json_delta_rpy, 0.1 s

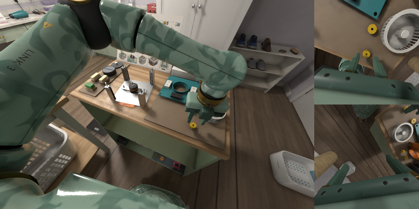R 418 -359 1114, 0 0 -100, 50 87 0, 110. L 418 -73 919, 0 0 -100, 5 -100 0, 39. Base. Head 14 51. Camera 186 19 1262, 61 16 -78, 25 -97 0

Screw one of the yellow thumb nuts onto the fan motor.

{"left": {"position": {"x": 0.3, "y": 0.3, "z": -4.4}, "rotation": {"roll": 0.0, "pitch": 0.0, "yaw": 3.0}, "grip": 0.30}}
